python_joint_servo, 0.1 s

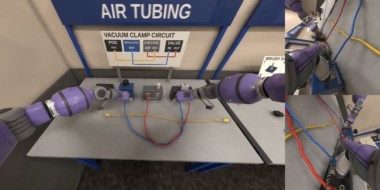R joints 110 41 -141 72 13 26 29, 580 -232 40, 51 1 -86, -2 100 0, 2, tips 16 34 106, 19 57 109, 7 45 62, -10 43 55. L joints 73 45 -78 84 89 -26 -80, 581 132 44, 63 -1 -78, 2 100 0, 3, tips 18 -34 106, 19 -58 108, 6 -45 62, -10 -44 55. Torso joints 496. Base. Head 2 45. Camera 130 3 542, 70 2 -71, 3 -100 0
right.servo_j([1.925, 0.720, -2.469, 1.255, 0.235, 0.462, 0.498])
right.gripper.move(0.002)
right.move_thumb(0.016, 0.034, 0.106)
right.move_index(0.019, 0.057, 0.109)
right.move_middle(0.007, 0.045, 0.062)
right.move_ring(-0.010, 0.043, 0.055)
left.servo_j([1.275, 0.782, -1.358, 1.463, 1.555, -0.461, -1.402])
left.gripper.move(0.003)
left.move_thumb(0.018, -0.034, 0.106)
left.move_index(0.019, -0.058, 0.108)
left.move_middle(0.006, -0.045, 0.062)
left.move_ring(-0.010, -0.044, 0.055)
torso.move(0.496)
base.move(0.000, 0.000, 0.000)
head.move(0.031, 0.789)

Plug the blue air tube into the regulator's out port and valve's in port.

right.servo_j([1.917, 0.717, -2.462, 1.246, 0.226, 0.464, 0.508])
right.gripper.move(0.000)
right.move_thumb(0.018, 0.042, 0.102)
right.move_index(0.020, 0.048, 0.104)
left.servo_j([1.275, 0.779, -1.356, 1.456, 1.557, -0.462, -1.407])
left.gripper.move(0.000)
left.move_thumb(0.018, -0.040, 0.103)
left.move_index(0.020, -0.050, 0.103)
left.move_middle(0.006, -0.045, 0.063)
